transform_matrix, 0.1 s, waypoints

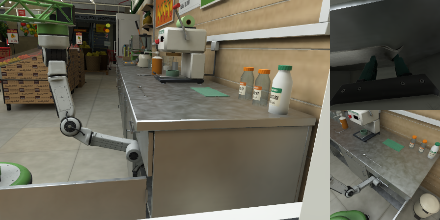R 564 -540 409, 51 -53 -68, 69 72 -4, 44. Camera -418 -1153 1075, 82 52 -24, 54 -84 4
matrix: -0.507 0.694 0.511 0.564 0.452 0.719 -0.527 -0.540 -0.734 -0.036 -0.678 0.409; gripper: 0.044

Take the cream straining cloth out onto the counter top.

matrix: -0.530 0.704 0.473 0.555 0.437 0.705 -0.559 -0.550 -0.727 -0.089 -0.681 0.402; gripper: 0.034
